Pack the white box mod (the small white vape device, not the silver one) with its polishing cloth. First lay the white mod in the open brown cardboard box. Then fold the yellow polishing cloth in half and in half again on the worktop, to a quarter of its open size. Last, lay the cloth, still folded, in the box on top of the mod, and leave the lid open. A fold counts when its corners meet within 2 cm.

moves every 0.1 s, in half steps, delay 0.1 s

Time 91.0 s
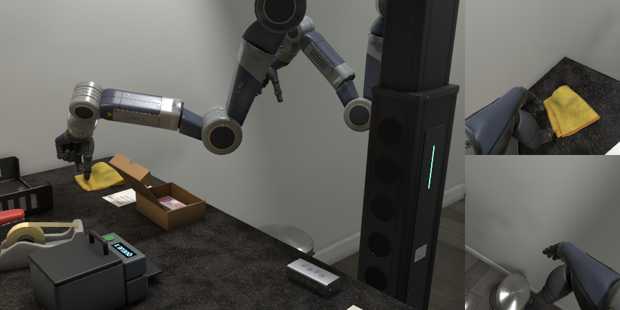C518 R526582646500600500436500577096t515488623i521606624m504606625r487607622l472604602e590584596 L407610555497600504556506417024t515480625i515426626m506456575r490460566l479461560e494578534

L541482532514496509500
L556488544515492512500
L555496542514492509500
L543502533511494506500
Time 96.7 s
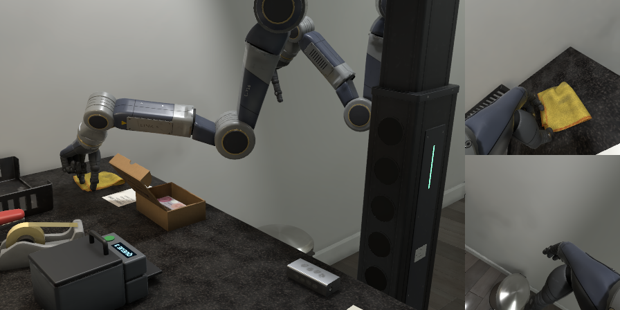C518 R526582646500600500436500577096t515488623i521606624m504606625r487607622l472604602e590584596 L409618553498600501569502428024t515480624i515426625m506456571r490460564l479460557e501581535

L503484499r500500501l500500501
L503474499
L501468498
L496468494
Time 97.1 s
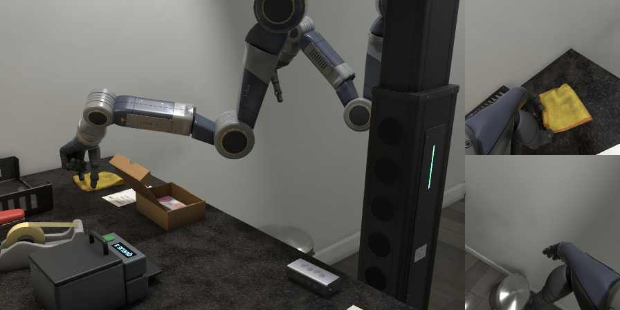C518 R526582646500600500436500577096t515488623i521606624m504606625r487607622l472604602e590584596 L409615553498600501569502428027t515482625i515425625m506457574r490460566l478461560e501581535

L493470491
L494482493
hold
hold
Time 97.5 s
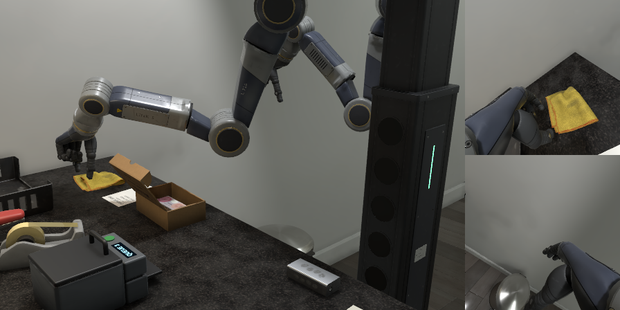C518 R526582646500600500436500577096t515488623i521606624m504606625r487607622l472604602e590584596 L408609551498600501569502428027t515482625i515425625m506457574r490460566l478461560e498580535

hold
L506496502500494500500t501502500i500498500
L509496503500484500500t501504500i500496500
L512494507501476498500t500504500i500496500
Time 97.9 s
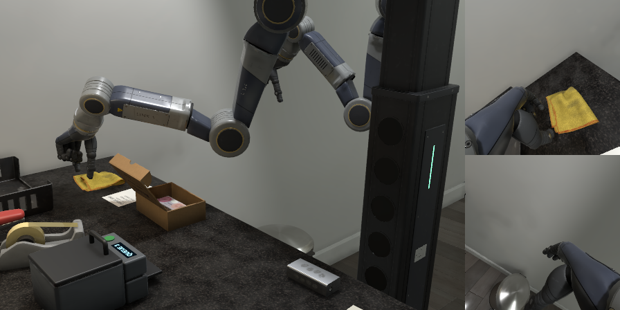C518 R526582646500600500436500577096t515488623i521606624m504606625r487607622l472604602e590584596 L408609552498600501572502431028t515483625i515423625m506456574r490460566l478461560e498580535

L514494509499470497500t500503500i500497500
L514494509498466499500t500505500i500495500
L514494507498466499500t500503500i500497500
L516494508499466497500t500506500i500494500
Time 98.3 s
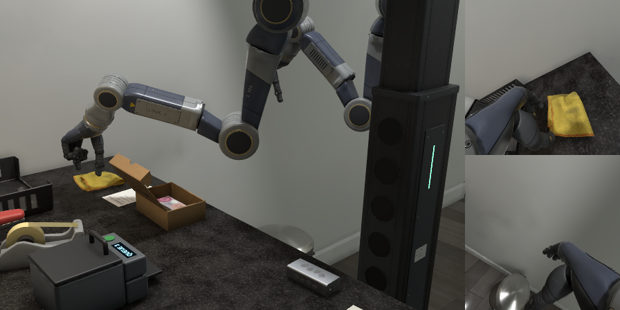C518 R527582646500600500436500577096t515488623i521606624m504606625r487607622l472604602e590584596 L411608554500600500588500452037t515489625i515417625m506456574r490460566l478461560e505583536

L515494510499464497500t500504500i500497500
L515494510499464497500t500507500i500494500
L514494507499464497500t500504500i500496500
L514498507500464500500t500506500i500494500
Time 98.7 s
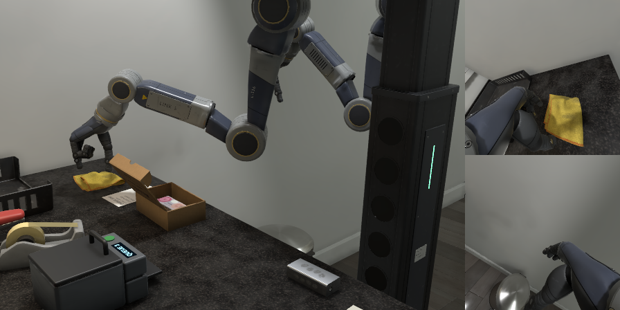C518 R527582646500600500436500577096t515488623i521606624m504606625r487607622l472604602e590584596 L414607555501600500597499475045t515495625i515412625m506456574r490460566l478461560e509583537

L512502507500464500500
L511502506501464498500t500505500i500495500
L511504504501464498500t500504500i500495500
L509506503499464497500t500505500i500495500
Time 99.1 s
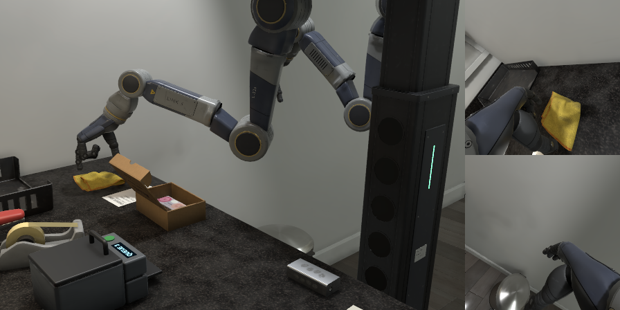C518 R527582646500600500436500577096t515488623i521606624m504606625r487607622l472604602e590584596 L416608557502600501600498506056t515501625i515405625m506456574r490460566l478461560e512584538

L509506505499464497500t500504500i500496500
L509504505500466500500t500504500i500497500
L509504503500470500500t500504500i500497500
L508506503500476500500
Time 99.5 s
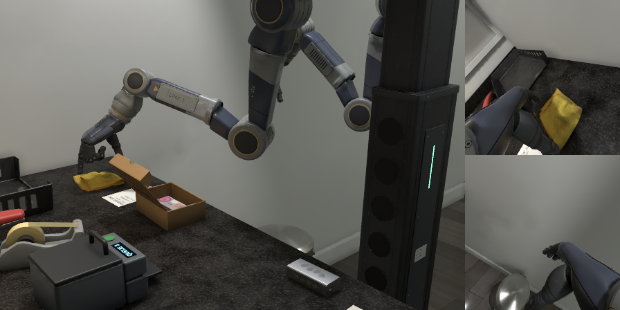C518 R527582646500600500436500577096t515488623i521606624m504606625r487607622l472604602e590584596 L418609558503600501596497529063t515506625i515400625m506456574r490460566l478461560e511584539

L506512502500482500500
L506520502500490500500
L504526501
L503528499
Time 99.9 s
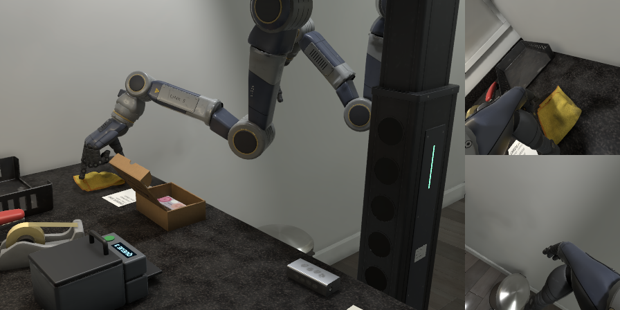C518 R527582646500600500436500577096t515488623i521606624m504606625r487607622l472604602e590584596 L419613558503600501591497540066t515508624i515399625m506456574r490460566l478461560e512583540

L503522499t500499500
L501512498t500495501i500503501m500500499r500500499l501500499
L499502497t500496500i500503500m500499500r500500501l501500500
L497498497t500497501m500500499r500500499
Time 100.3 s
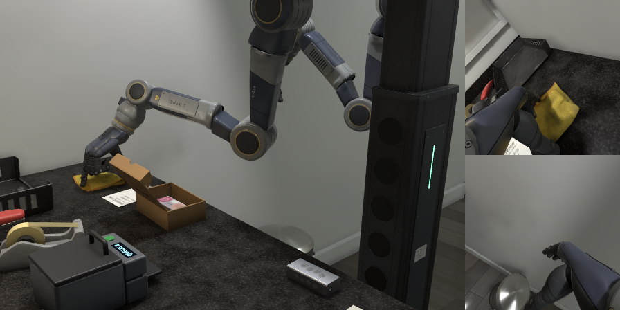C518 R527582646500600500436500577096t515488623i521606624m504606625r487607622l472604602e590584596 L418617558503600501592497540061t515504625i515401626m506456574r490460566l479461559e513584539

L496498499t500498500i500501500m500500498r500500498l500500498
L496498499m500500501r500500501l500501500
L497498497t500498499m500500501r500500501l500500501
L497500497t500497499
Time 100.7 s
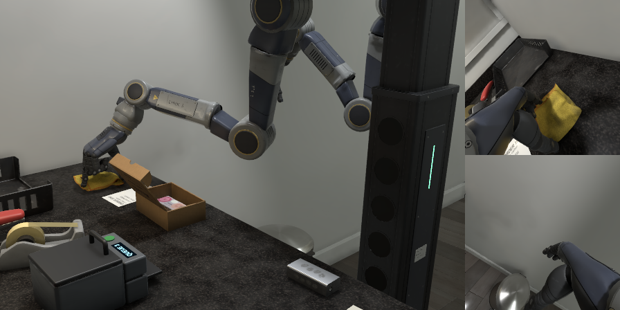C518 R527582646500600500436500577096t515488623i521606624m504606625r487607622l472604602e590584596 L417617558503600501592497540056t515502625i515406627m506456574r490460566l479461559e512584539

L499500497
hold
L501498498i500495498
L501492498t500494501i500496499m500500499r500500499l500500499
L502484501m500500497r500500497l500500498
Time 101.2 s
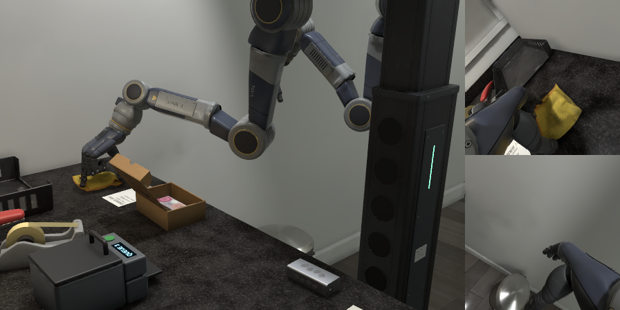C518 R527582646500600500436500577096t515488623i521606624m504606625r487607622l472604602e590584596 L417617557503600501592497540053t515499624i515406627m506456574r490460566l479461560e511583540

L502472501l500500497
L503464499m500500497r500500497
L503456492500496500500t500503499i500500498m500500503r500500502l500500502
L503452486501492498500t500501499i500505498r500500503
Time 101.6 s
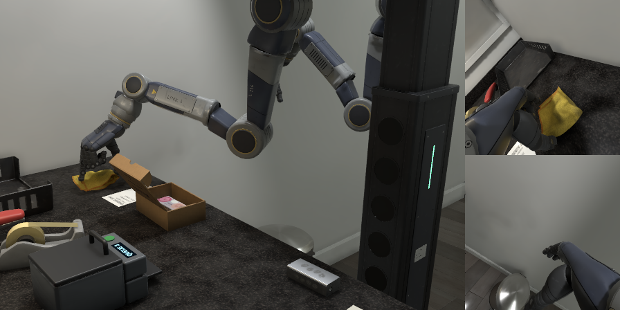C518 R527582646500600500436500577096t515488623i521606624m504606625r487607622l472604602e590584596 L417612557503600501592497540048t515494625i515405627m506456571r490460563l478461557e510583540

L504460484500490500500i500506499
L504474484500492500500t500494500i500499500m500501500l501500500
L503486491500496500500t499500500i500502500m500501500
L501494496500498500500m500500501
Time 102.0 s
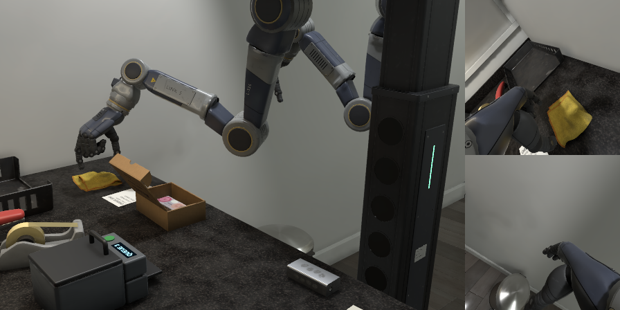C518 R527582646500600500436500577096t515488623i521606624m504606625r487607622l472604602e590584596 L417603554503600502589497546045t515493624i515408626m506457574r490460566l479461559e508582542

Lt500502500m500499500
hold
Lt500497500i500503500
L500502504499496502500t500495500i500505500
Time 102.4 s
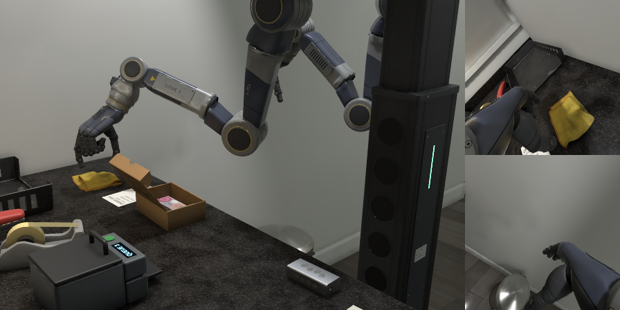C518 R527582646500600500436500577096t515488623i521606624m504606625r487607622l472604602e590584596 L417603554503600502588497547045t515494624i515413625m506456574r490460566l479461559e508582542

L497506508499492502500t500497500i500503500
L497508509499490502500t500498500i500502500
L496508511499488502500t500492500i500507500m500500499r500500499l500500499
L496508511499488502500t500495500i500505500m500501500r500500501l500500501
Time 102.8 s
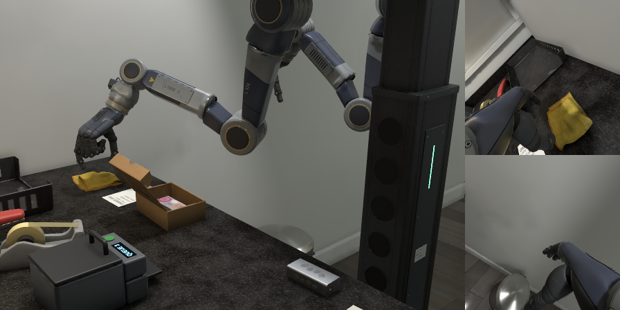C518 R527582646500600500436500577096t515488623i521606624m504606625r487607622l472604602e590584596 L416605556502600501585498553037t515489624i515418625m506456574r490460566l479461559e507582543

L497508509497490501500t500496500i500505500m500500501r500500501l500500501
L497510509497490501500t500497500i500505500m500500501
L498516510499490502500t500497500
L500522506499494502500t500497500i500505500
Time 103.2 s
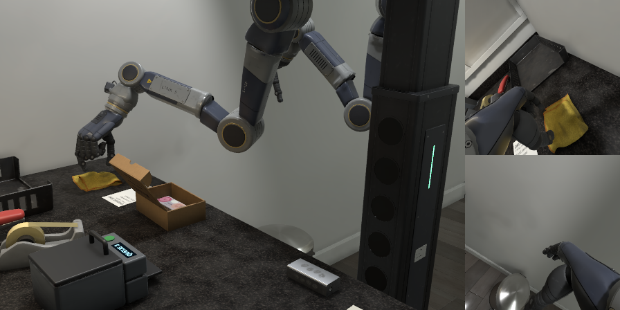C518 R527582646500600500436500577096t515488623i521606624m504606625r487607622l472604602e590584596 L415608558501600500580499560028t515483624i515425625m506456574r490460566l479461560e505581545

L499526502499496502500t500496500
L500528500t500496500i499503500
L502530501t500499500i499500500
L503528499t500496499i500506499m500500499r500500499l500500499
